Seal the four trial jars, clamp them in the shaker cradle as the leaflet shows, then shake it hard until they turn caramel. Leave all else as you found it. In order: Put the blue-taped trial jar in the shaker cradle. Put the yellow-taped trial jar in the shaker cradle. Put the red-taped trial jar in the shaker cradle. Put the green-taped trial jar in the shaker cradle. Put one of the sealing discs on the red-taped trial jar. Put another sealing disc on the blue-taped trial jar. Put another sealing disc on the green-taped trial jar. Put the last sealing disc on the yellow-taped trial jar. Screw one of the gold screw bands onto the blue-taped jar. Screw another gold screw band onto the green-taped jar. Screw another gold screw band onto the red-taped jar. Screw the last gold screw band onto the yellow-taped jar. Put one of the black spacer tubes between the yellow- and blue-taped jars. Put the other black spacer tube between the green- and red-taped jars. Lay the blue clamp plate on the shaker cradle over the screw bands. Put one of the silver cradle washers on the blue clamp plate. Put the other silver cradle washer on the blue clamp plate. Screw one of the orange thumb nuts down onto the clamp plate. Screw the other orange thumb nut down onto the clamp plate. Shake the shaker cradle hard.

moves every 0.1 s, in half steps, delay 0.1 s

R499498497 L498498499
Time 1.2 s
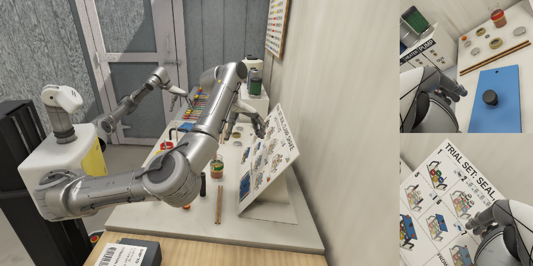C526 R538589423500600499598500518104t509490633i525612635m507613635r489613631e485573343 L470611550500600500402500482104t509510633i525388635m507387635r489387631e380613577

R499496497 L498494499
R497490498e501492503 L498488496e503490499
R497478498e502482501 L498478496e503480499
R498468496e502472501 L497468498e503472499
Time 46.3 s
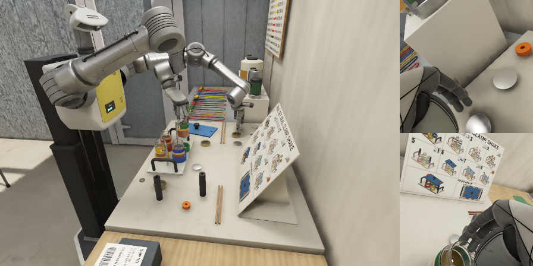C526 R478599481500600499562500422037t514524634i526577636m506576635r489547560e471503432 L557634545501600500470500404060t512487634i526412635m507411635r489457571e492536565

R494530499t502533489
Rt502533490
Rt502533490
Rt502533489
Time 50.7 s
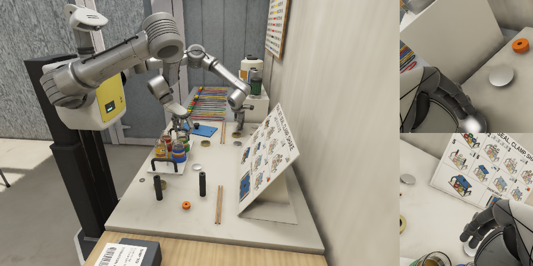C526 R479609472500600500586500450052t513516634i526585636m506585635r489546563e472505421 L558638544501600500470500404027t515471634i526429635m507426635r489457571e492539564

R518476387498514500500r500499505 L496486500t501489497i499505499m500506498r500500497
R518476385498516500500r500498504 L496476499t501488497m500507498r500500497
R516480385498516500500 L489460493t501487496i499506498m500507497r500500497
R516480385498516500500e445486398 L476446487t501485496m500508497r500500497
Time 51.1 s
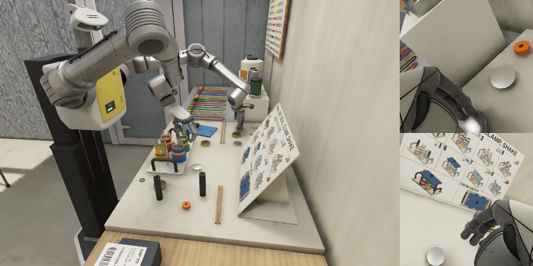C526 R484604449500600501581501441059t512513634i526589636m506588635r489544570e465500398 L558635545501600500470500404026t515470634i525430635m506427636r489457567e492537565

R516478389500516500500r500500501e440486405 L450438472t501484496i499507498r500499497e490448501
R519476391500516498500e434492409 L424440459t501483495m500509497r500499497
R518478389498514498500e433498414 L409444451500498502500t501483495r500499497
R516480387498514500500e431502420 L405450447t501483495i499507498
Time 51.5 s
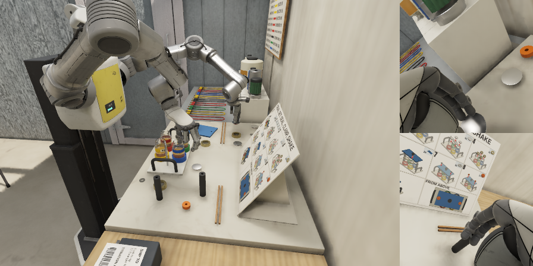C526 R488600426500600501574501432059t512513634i526589636m506588635r489543571e452497377 L549624539502600500470500405026t515470634i525430635m506427635r489456564e490526567

R517478391498516500500 L406454443500498502500t501483495r500499498
R519474395498516500500 L408456443t501483495
R521474395498516500500 L406458443500498502500t501483495r500498499
R521474393500516498500 L402460444t501483495
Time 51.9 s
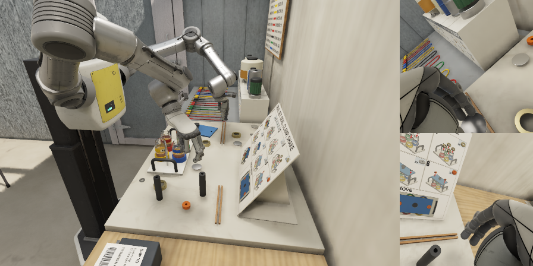C526 R492596403499600500566501425059t512513634i526589636m506588635r489544571e436497360 L530614528502600500471500404026t515470634i526430635m507427635r489455561e487516566

R519476393500514498500e440510459 L400464444500498504500t501483495
R518476399498514498500 L400464444t501483495
R516480417498512498500 L402464444500498502500t501483495
R513486440498508500500 L402464446500498502500t501483495e500476450
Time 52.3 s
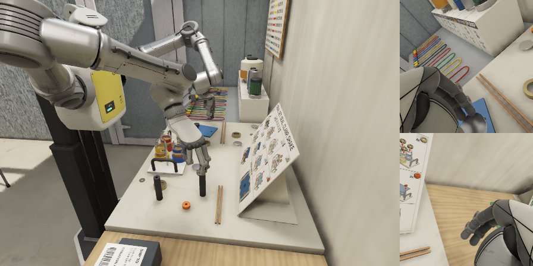C526 R496591380499600501558501418059t512513634i526589636m506588635r489544571e423499350 L510606516501600500472501404026t515470634i526430635m507427635r489453560e486510561

R506492469498504500500 L400466446t501483495e499476444
L398466444500498502500t501483495e498478440
L399474446t501483495e500486434
L396480444500498504500t501483495e499490426
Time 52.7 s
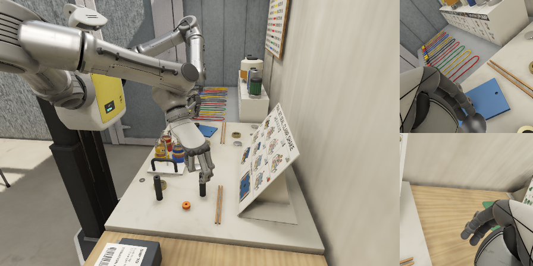C526 R498589372499600500554501416059t512513634i526589636m506589635r489544571e419501348 L490599504502600500473501404026t515470634i526430635m507427635r489453560e486504550

L396488443499498504500t501483495
L398496442498498502500t501483495
L404518445t501483495
L416538454500498502500t501483495
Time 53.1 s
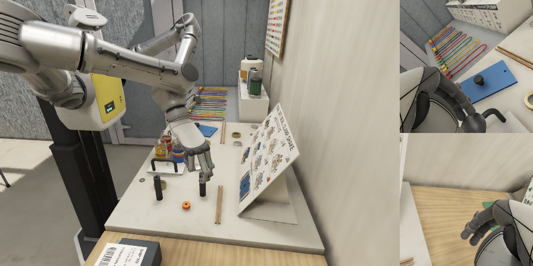C526 R498589372499600500554500416059t512513634i526589636m506589635r489544571e419501348 L469596492502600500474501403026t515470634i526430635m507427635r489453560e485502533

L444552469t501483495
L472552483t501483495
L489534495t501483495
Lt501483495
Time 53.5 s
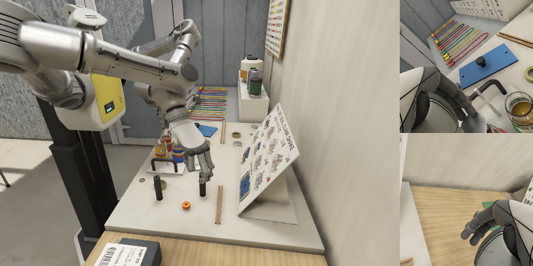C526 R498589372499600500554500416059t512513634i526589636m506589635r489544571e420501348 L457606485501600501475501403026t515470634i526430635m507427635r489453560e486510517

Lt501483495
Lt501483495
Lt501483495
Lt501483495
